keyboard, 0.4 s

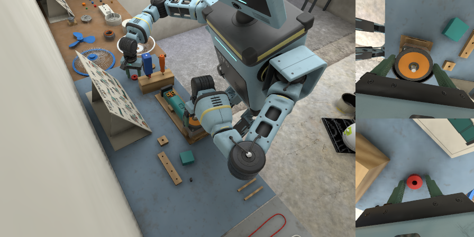R -232 846 922, 0 100 0, -99 0 12, 53. L 106 749 549, 0 100 0, -86 0 -52, 98. Base. Camera 861, 2 81 59, 100 -3 0

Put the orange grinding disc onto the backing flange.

R> x8 L> z12
